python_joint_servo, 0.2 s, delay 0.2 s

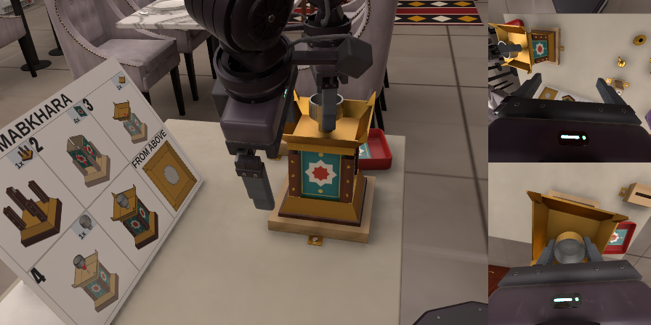R joints 130 -1 -110 92 -67 39 -14, 419 76 951, 0 0 -100, 33 -95 0, 53. L joints -7 126 14 104 -67 57 127, 429 332 1025, 1 -41 -91, -2 91 -41, 110. Torso joints 606. Camera 297 763 1296, 31 -79 -53, -94 -32 -8
right.servo_j([2.266, -0.021, -1.916, 1.613, -1.170, 0.679, -0.250])
right.gripper.move(0.053)
left.servo_j([-0.115, 2.204, 0.237, 1.821, -1.167, 0.988, 2.224])
left.gripper.move(0.110)
torso.move(0.606)

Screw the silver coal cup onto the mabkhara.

right.servo_j([2.264, -0.019, -1.913, 1.613, -1.176, 0.678, -0.239])
right.gripper.move(0.043)
